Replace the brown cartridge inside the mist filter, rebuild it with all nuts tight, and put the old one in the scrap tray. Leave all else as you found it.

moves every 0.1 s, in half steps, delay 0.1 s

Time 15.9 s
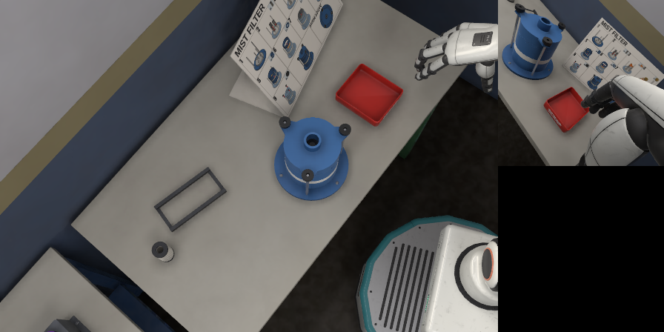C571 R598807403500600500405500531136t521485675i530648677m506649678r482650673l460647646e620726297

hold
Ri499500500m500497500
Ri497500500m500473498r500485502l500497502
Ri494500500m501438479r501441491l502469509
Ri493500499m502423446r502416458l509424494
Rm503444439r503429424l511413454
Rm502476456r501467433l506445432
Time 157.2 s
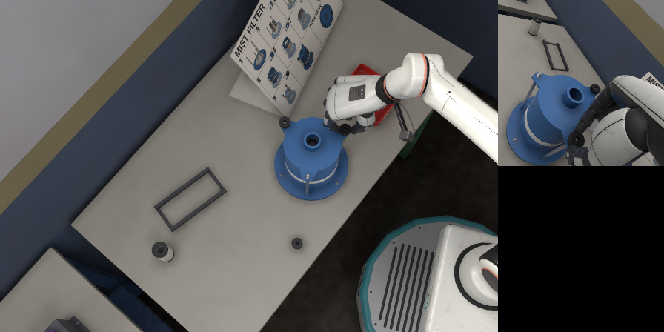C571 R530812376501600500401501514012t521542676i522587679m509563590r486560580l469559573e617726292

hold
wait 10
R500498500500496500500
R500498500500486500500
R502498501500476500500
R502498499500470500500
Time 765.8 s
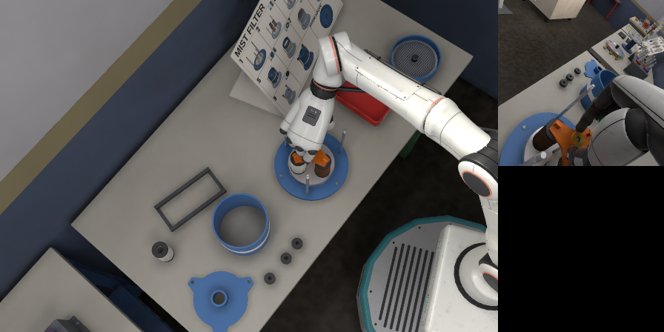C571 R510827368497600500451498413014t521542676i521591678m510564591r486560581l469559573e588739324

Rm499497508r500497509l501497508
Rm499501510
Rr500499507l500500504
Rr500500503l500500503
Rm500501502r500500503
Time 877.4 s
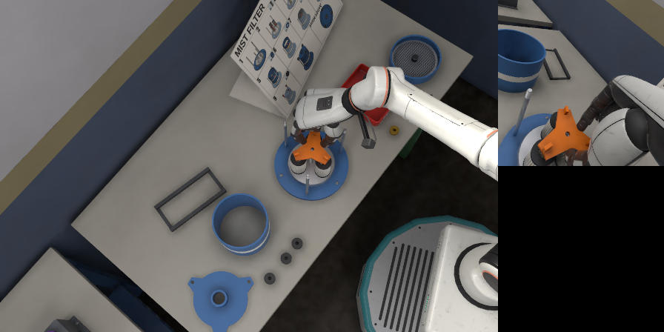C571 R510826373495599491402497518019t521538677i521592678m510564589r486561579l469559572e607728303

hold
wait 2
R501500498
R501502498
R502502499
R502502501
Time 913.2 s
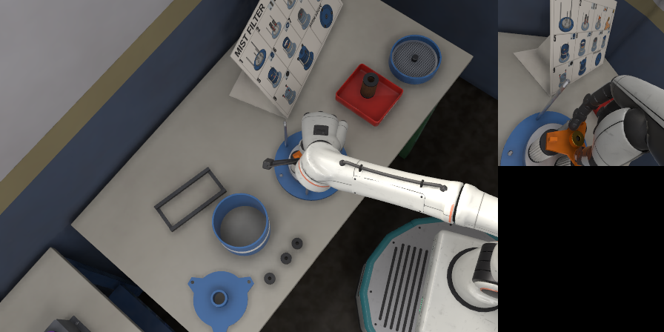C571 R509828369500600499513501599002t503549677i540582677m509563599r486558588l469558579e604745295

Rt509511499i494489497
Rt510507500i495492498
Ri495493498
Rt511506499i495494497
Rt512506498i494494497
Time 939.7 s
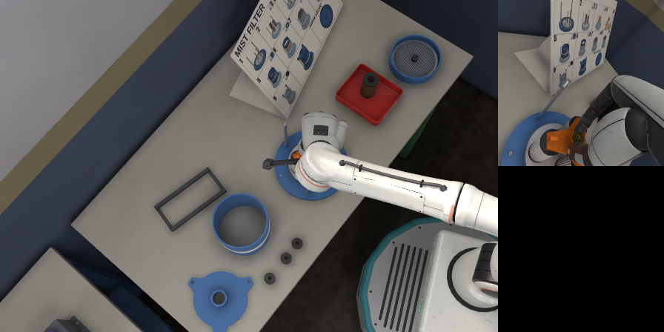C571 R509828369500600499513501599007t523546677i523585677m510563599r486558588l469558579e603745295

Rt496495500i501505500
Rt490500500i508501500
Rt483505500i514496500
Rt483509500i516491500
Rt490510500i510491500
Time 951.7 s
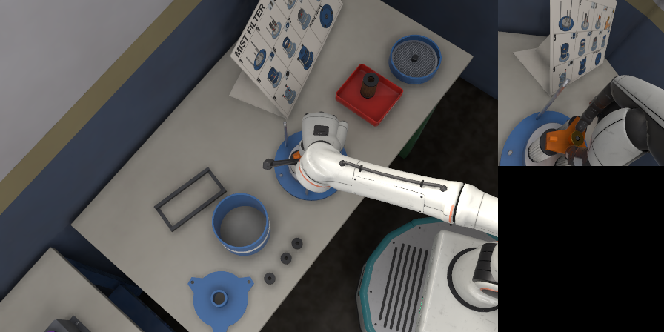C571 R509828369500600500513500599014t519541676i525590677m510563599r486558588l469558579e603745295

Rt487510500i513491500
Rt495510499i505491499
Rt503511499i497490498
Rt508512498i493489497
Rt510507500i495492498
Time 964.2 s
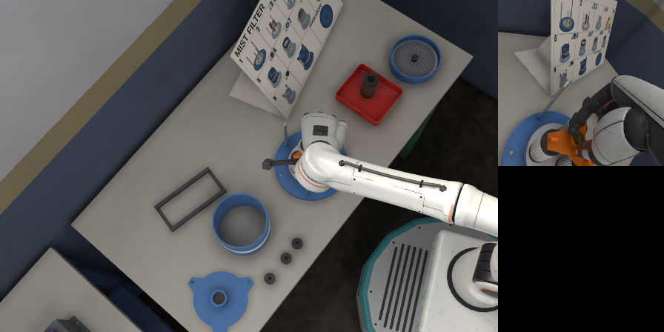C571 R508828369500600499513501599000t509552677i535577676m509563599r486558588l469558579e603745295

Rt512506498i494497498
Rt511507497i493496498
Rt510508497i493495498
Rt509509497
hold
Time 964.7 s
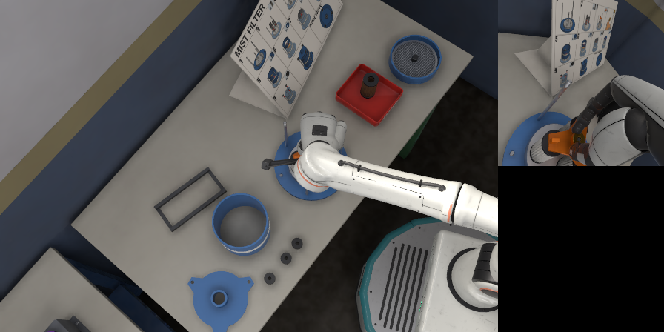C571 R508828369500600499513501599004t520548677i525582677m509563599r486558588l469558579e603745295

Rt502505498i500496498
Rt499498499i499503499
Rt498493500i499508500
hold
Rt498496501i499504501
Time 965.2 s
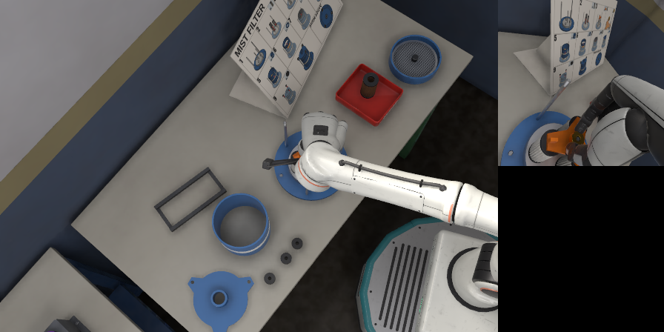C571 R509828369500600499513501599011t524543676i522588677m510563599r486558588l469558579e603745295

Rt498499500i500501500
hold
Rt501500500l500500501
Rt500500501i499501501m499499504r500499502l500499501
Rt499500500i498501501m499499507r500499506l501498505
hold
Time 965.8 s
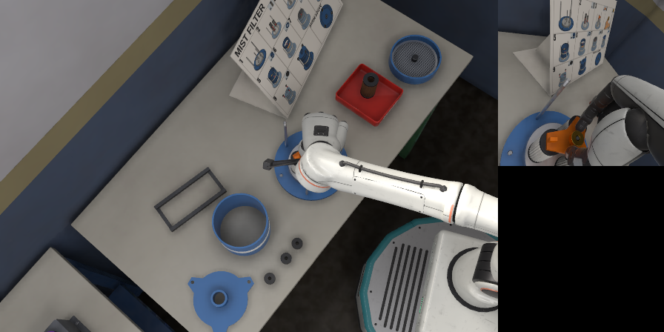C571 R509828369500600500514500599014t522541677i523591677m510562600r486558589l468557580e603745295

R500500500l502499504
R500498500
R500496500
R502494501500500500500
R502494501
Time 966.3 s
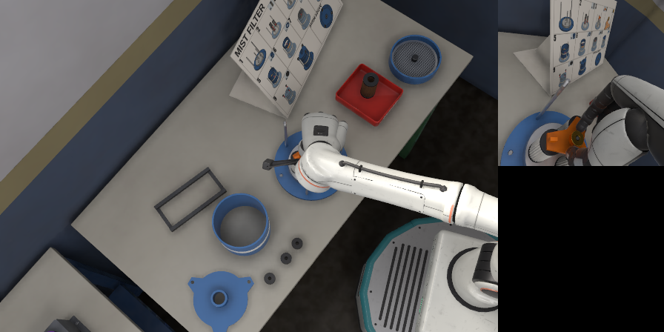C571 R509828369500600500514500599014t521541676i521591678m509562605r486557594l470556585e604745295

hold
hold
R502498501
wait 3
R502498501500498500500
R502498501500494500500
R501500498500488500500
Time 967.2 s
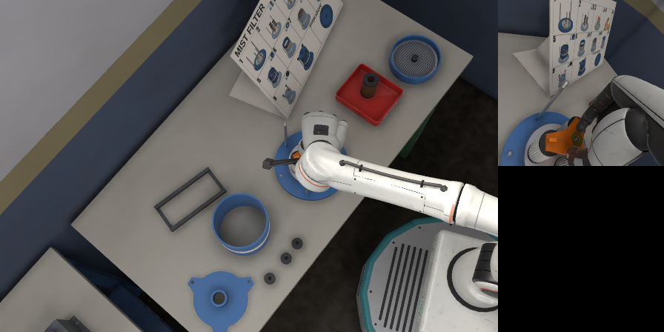C571 R509827369500600500512500599014t521541676i521591678m509562605r486557594l470556585e604745295

R501500498500482500500
R502498501500476500500
R502498501499472502500
R502498501499468502500
R502498501502466501500
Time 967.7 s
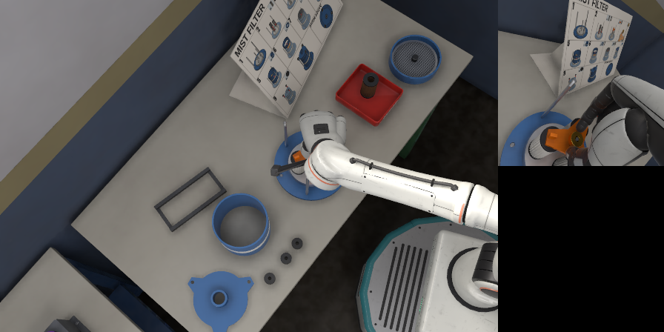C571 R509827369501600499491501600014t521541676i521591678m509562605r486557594l470556585e610744293

R502498499502464501500
R502498499499466502500
R502500499499466502500
R502500501499464502500
R502500501499464502500
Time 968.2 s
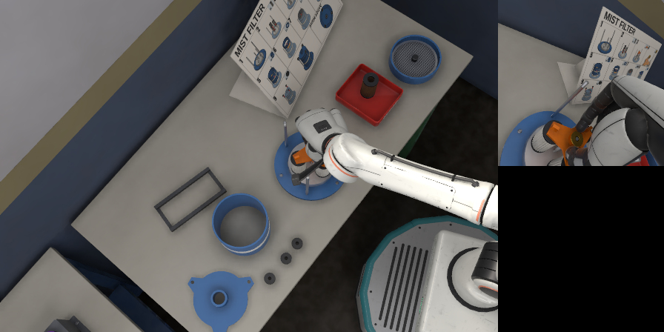C571 R509828368501600500458501591014t521541676i521591678m509562605r486557594l470556585e616743290

R502496501499466502500
R502498501499466502500
R502498501499466502500
R502498501499464502500
R502498499499464502500
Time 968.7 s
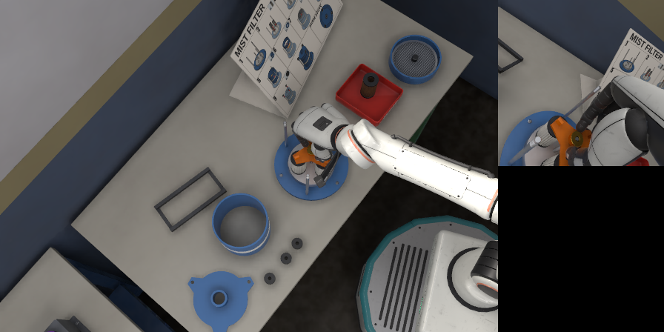C571 R509827368501600500430501572014t521541676i521591678m509562605r486557594l470556585e618743289

R502498499499466502500
R502498501499466502500
R500500500498466501500
R500500500498464501500
R500500500498464501500
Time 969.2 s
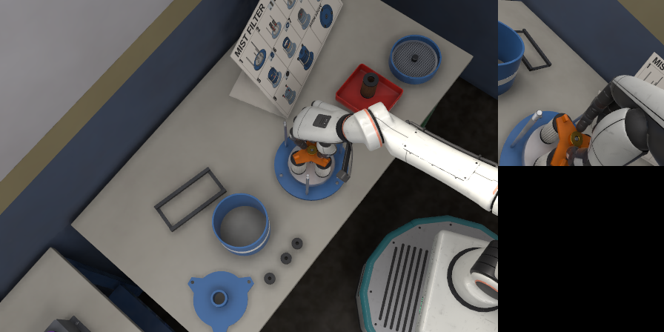C571 R509827368501600501410501544014t521541676i521591678m509562605r486557594l470556585e616743291

R502500499498466501500
R501500498499468502500
R500498500500470500500
R500498500498474499500
R500502500498480499500
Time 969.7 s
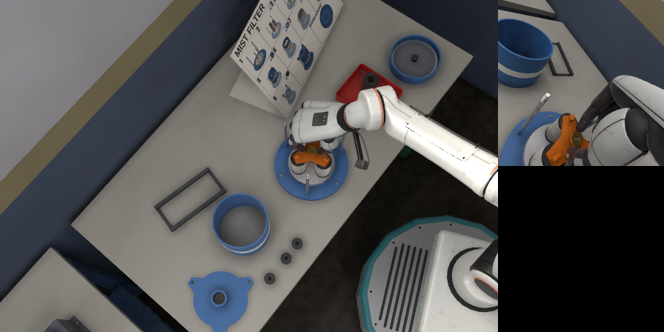C571 R509827368500600501401500514014t521541676i521591678m509562605r486557594l470556585e612744296

R501500498498488499500
R502500499498492499500
hold
hold
hold
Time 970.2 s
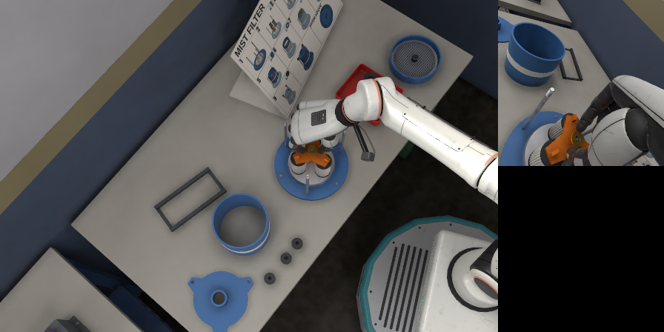C571 R509828368501600500400501505014t521541676i521591678m509562605r486557594l470556585e610744298

Rt500502500i500499500
Rt500504500i500496500
R502498499t500504500
Rt500499500i500496500
Ri500499500
Rt502512497i502489497m500500498r500500498l500500498
Rt503526492i504477492m500499495r500500496l500500496
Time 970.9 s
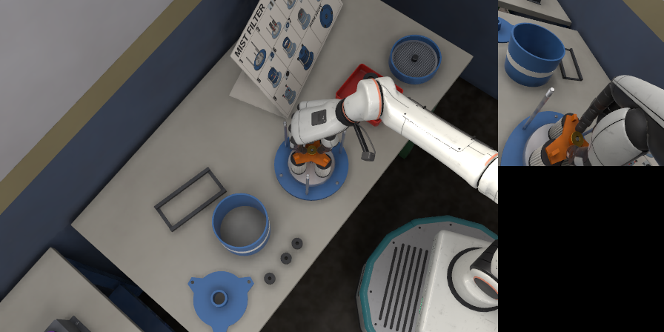C571 R509827368501600500400501505011t521542676i522588678m509562605r486557594l470556585e610744298

Rt504535488i506468487r500500496l501500496
Rt503533488m500500495r500500496l501501496
Ri505468487m500500495r500500496l501501496
Rr500500496
Rm500500496r500501496l500501497
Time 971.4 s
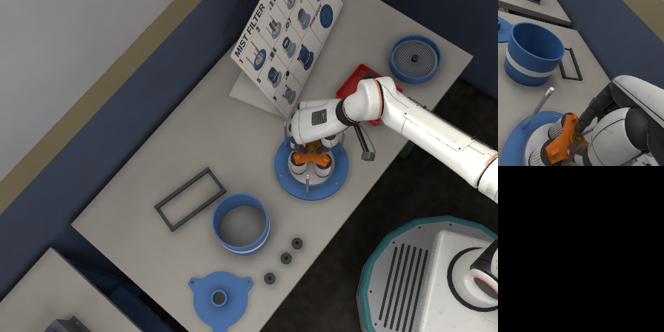C571 R509828368501600500400501505006t522546676i522586677m509562597r486557587l470557578e611744298

R502498499m500500496r500501496l500501497
hold
Rm500500496r500501496l500501497
hold
Rm500501497r499501497l500501498
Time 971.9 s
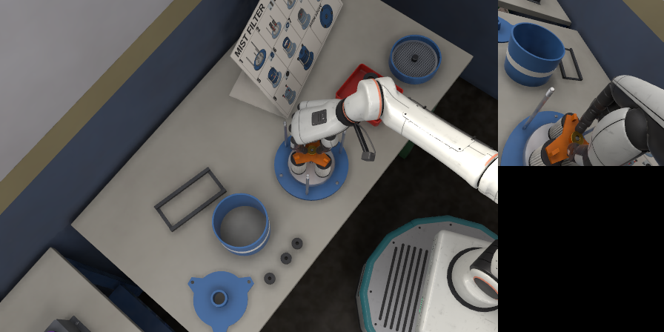C571 R509828368501600500400501505006t522547676i522586678m509562592r486558582l470558574e611744297

Rm500502498r499502498l500501499
hold
hold
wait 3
R501498498500506500500
R501498498500512500500
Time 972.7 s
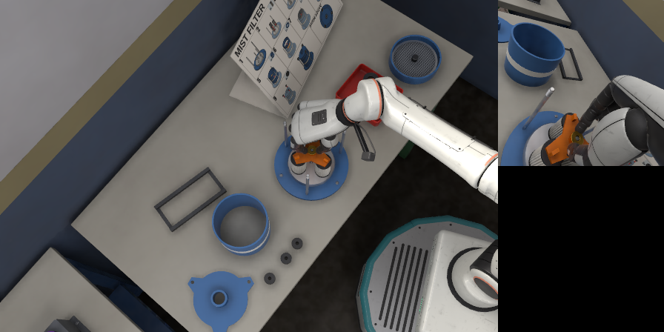C571 R509828368501600500400501507007t521547676i522586678m509564589r485560580l469560573e611744297

R502498501500512500500
R502498501502512501500
R500496500502514501500
R501496498500514500500
R502496501500512500500
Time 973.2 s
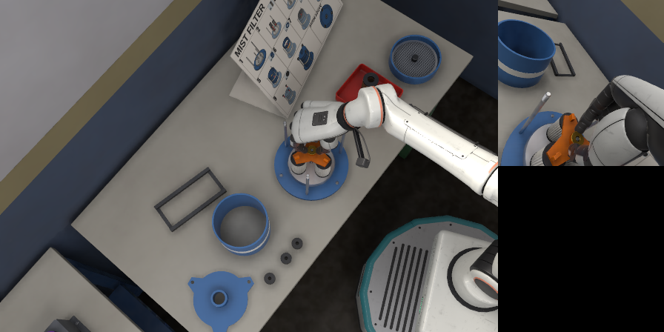C571 R509828368501600500402501520007t519547676i523586678m509564589r485560580l469560573e613744295

R502496501502512501500
R500496500502514501500
R500496500500514500500
R502496501500514500500t508532488r500501499
R501496502502514501500
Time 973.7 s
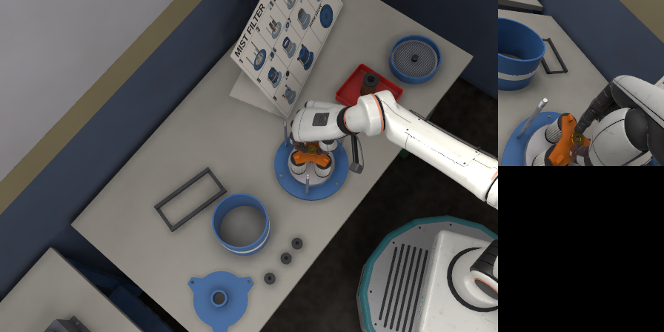C571 R509828368500600500405500532007t517547676i523585678m509564589r486560580l469560573e615743293

R501498502502514501500
R501498502500514500500t510533488i505470487
R502498501500514500500
R502498501500514500500
R501498498501514498500
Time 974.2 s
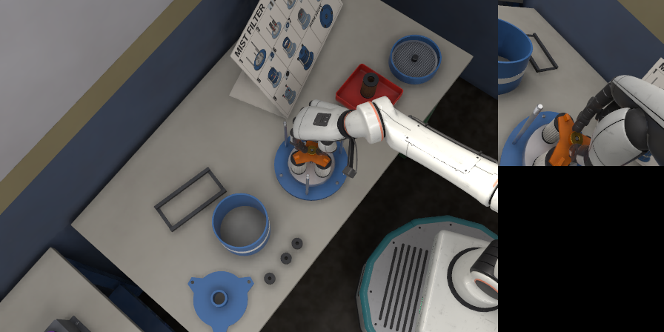C571 R509827369500600500410500544006t518547676i529585678m509564589r486561579l469560572e616743291

R501498498501514498500t511533488i499470487
R501498498500514500500
R500498500502512501500t513533487
R502498501502514501500
R502498501500514500500t515534487i503471488
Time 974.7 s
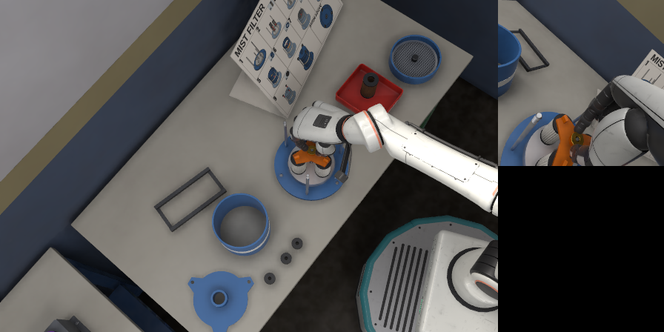C571 R509828368500600500417500555007t516546676i524585677m509564589r486561579l469560572e617743290

R502498501500510500500
R502498501501508498500
R502498501501506498500t515534487i505472489
R502498501500506500500
R502498501500506500500
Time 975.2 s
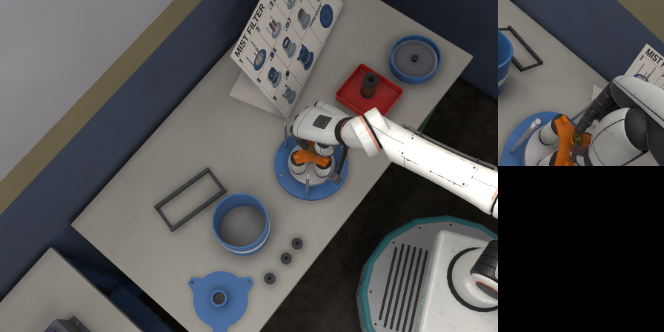C571 R509827368500600500420500560007t517546676i522585677m509564589r486561579l469560572e617743290

R502498501500506500500
R502498501500508500500t516534487
hold
R502498501500506500500
R502498501500508500500
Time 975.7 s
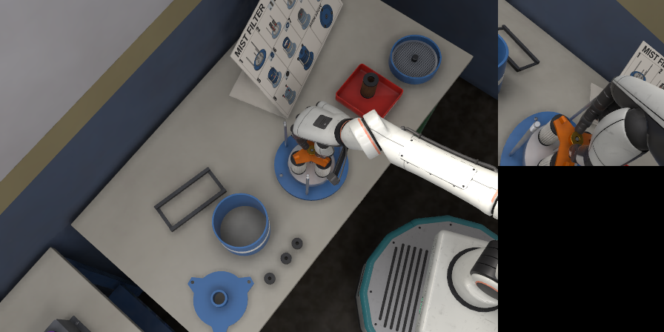C571 R509827368500600500423500564007t518546676i522585677m509564589r486561579l469560572e618743289

R502498501500508500500
R500498500500506500500
R502498501500506500500
R502498501500508500500t517535486
hold
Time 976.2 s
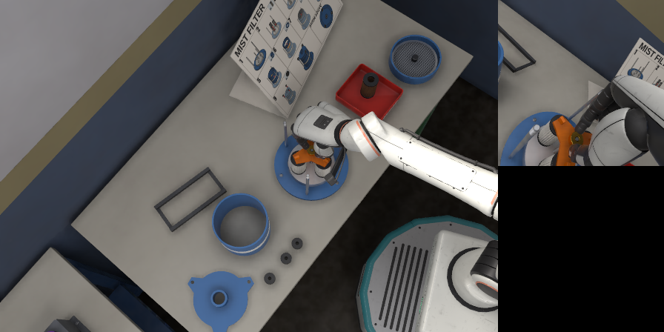C571 R509827368500600500426500567007t518546676i522585677m509564589r486561579l469560572e618743289

R502498501501506498500
R502498501501508498500
R500498500500508500500
R502498501500508500500
R502498501500500500500
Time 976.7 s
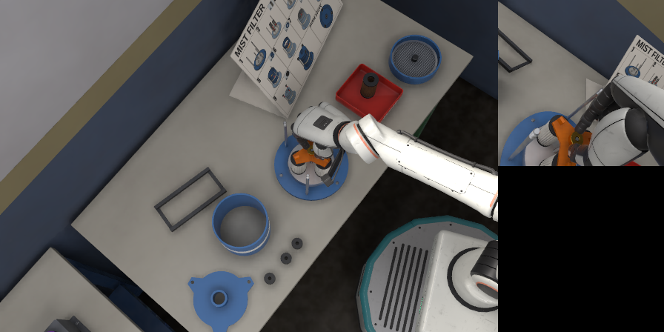C571 R509827368500600500429500570007t520546676i522585677m509564589r486561579l469560572e618743289

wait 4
Rt514532488i504475490
Rt506515496i501488496
Rt500499500i500501500
hold
Rt501499500i500501500
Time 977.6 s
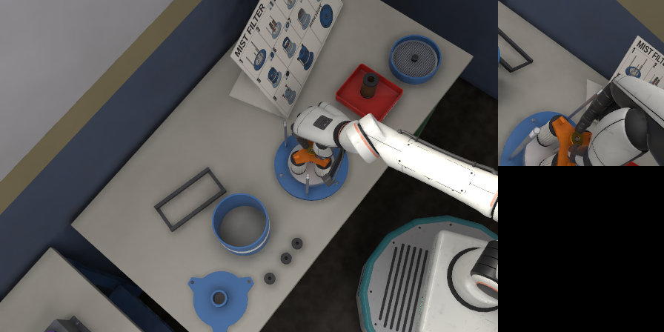C571 R509827369500600500428500569011t519544677i522587678m509564589r486561579l469560572e618743289

Rt501499500i500501500
R501500498t501497500i500503500
Rt501494500i499506500m500497505r500500504l501497504
Rt501495500i499506500m500496507r500498505l500498504
Rt501498500i499503500m500500508r500497510l501497508
Rt501500500m500500509r500497509l501498508
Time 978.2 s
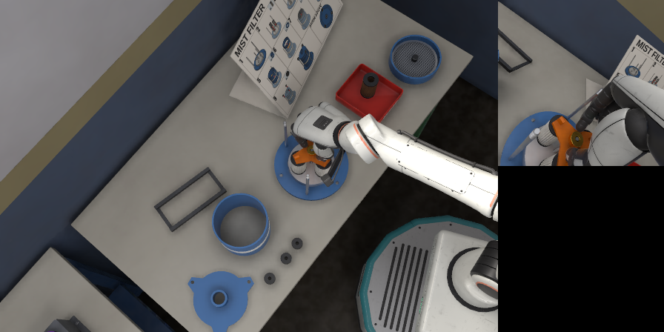C571 R509827368500600500428500570017t521539676i522594678m509560595r486559584l468557576e618743289

Rm499501509r500499508l501499506
Rl501500504
Rm499501504
Rr500500501
hold
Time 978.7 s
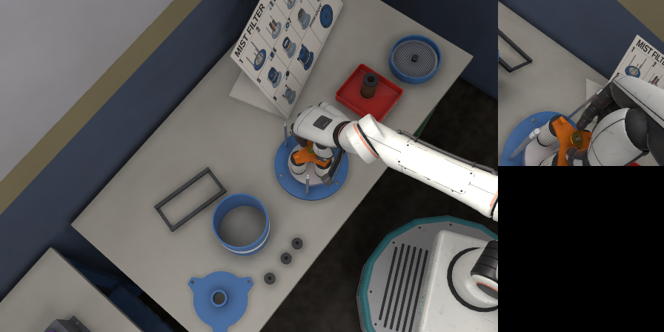C571 R509827368501600500428501570017t521539676i522595678m509561605r486557594l469556585e618743289

R502496501
R502492501
R502484501
R502476501
R500464500
R501456498
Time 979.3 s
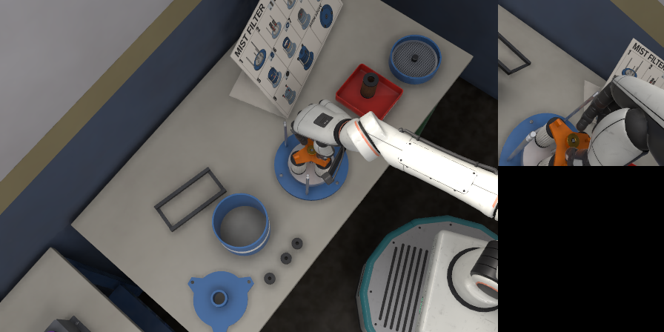C571 R509822369500600500428500570017t521539676i521594678m509562605r486557594l470556585e618743289

R501448498
R502444499
R500444500
R498442499
R495446494500494500500
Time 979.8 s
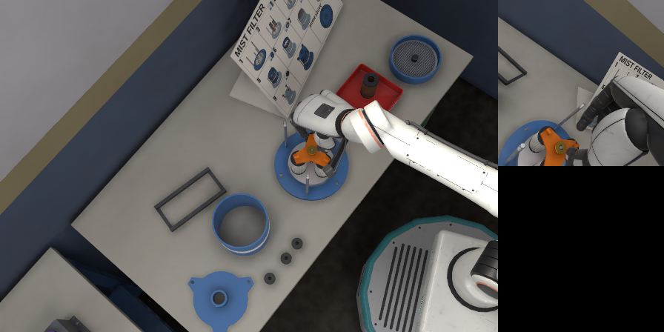C571 R509807368500600500428500570017t521539676i521594678m509562605r486557594l470556585e620743288

R491448487500486500500
R483454480500478500500
R476460476498474499500
R469472470498470499500
R467482465500468500500
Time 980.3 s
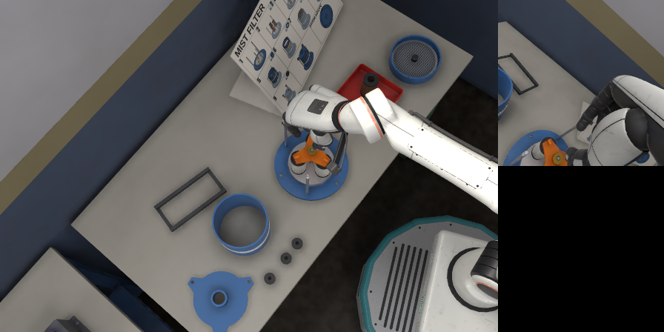C571 R503796362501600500415501553017t521539676i521594678m509562605r486557594l470556585e617743290

R463490462499468502500
R461494463498470501500
R461498463498470501500
R463500464498470501500
R463500462498470501500
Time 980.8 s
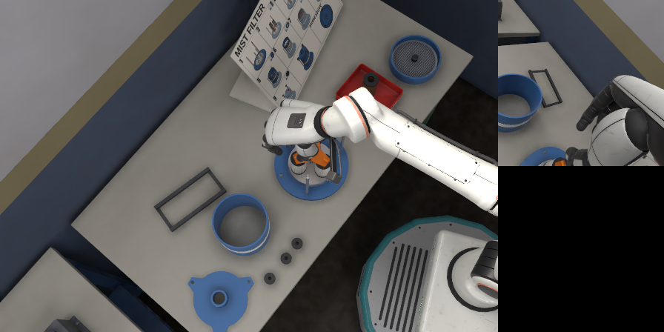C571 R493794352501600501403501526017t521539676i521594678m509562605r486557594l470556585e612744293

R462502459499470502500
R462502459499470502500
R461500461498470501500
R461500463498470501500
R463500464498470501500
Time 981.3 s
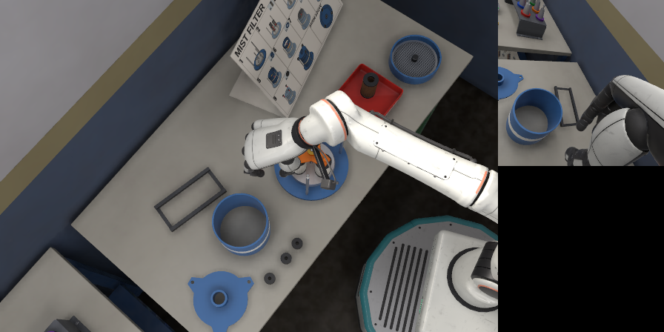C571 R482795341501600501400501496017t521539676i521594678m509562605r486557594l470556585e604745297

R463500464498470501500
R461500463498470501500
R462500459499470502500
R463500462499470502500
R465500463498470501500
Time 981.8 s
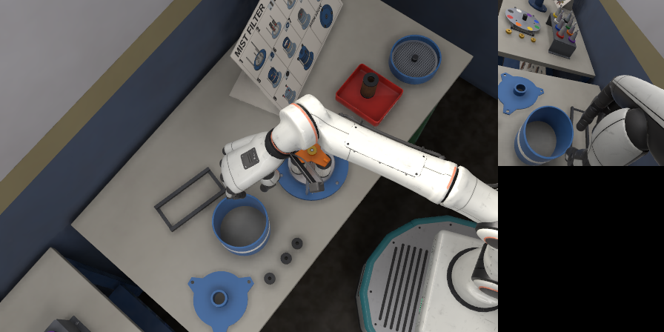C571 R471795330500600501405500467017t521539676i521594678m509562605r486557594l470556585e592748302

R465506463498470499500
R468518468498470499500
R473532473498470501500
R484542483498470501500
R495546490499470502500
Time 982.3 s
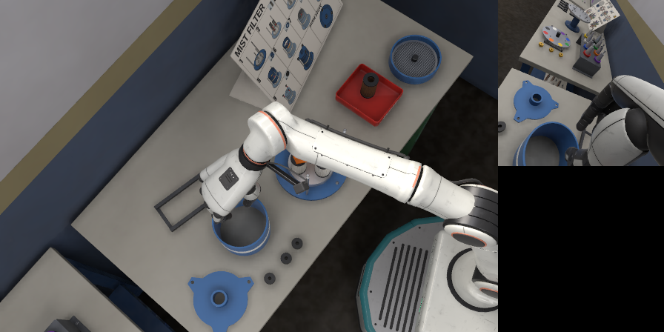C571 R463802322500600501419501441017t521539676i521594678m509562605r486557594l470556585e580754306

R499548496500478500500
R501550498498490499500
R502544499498496499500
R502534501
R502522501
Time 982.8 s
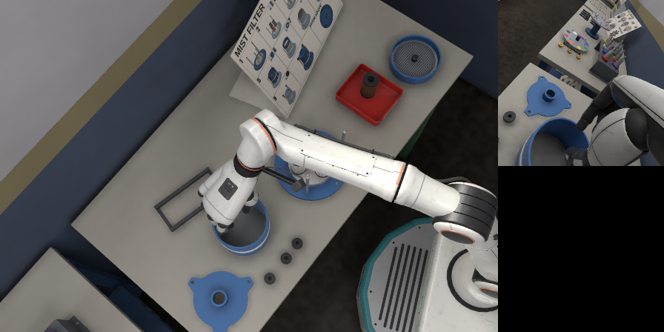C571 R463814322500600500426501432017t521539676i521594678m509562605r486557594l470556585e577755307

R502512501
R502504501
R502500501
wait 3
Rt500495502i499508501m500501503
Rt499470503i499536498m499510521r499501508l501499504
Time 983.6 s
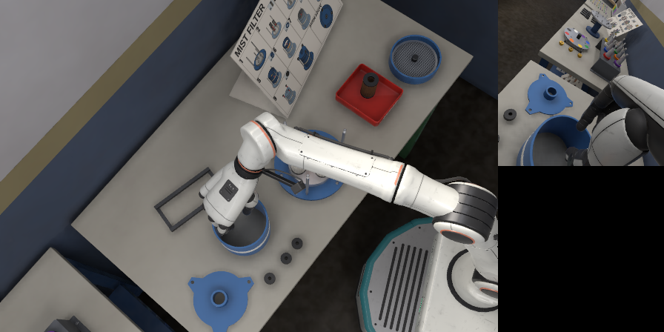C571 R463816322500600500426500432017t521539676i521594678m509562605r486557594l470556585e577755307

Rt498440495i499567485m497548550r496522546l500501527
Rt499424478i503570476m495598546r494575564l493539561
Rt500439472i510551475m498605521r495615541l484598548
Ri507522486r498606502l486615506
Rt501487487i506512490m502529491r502558483l489582472
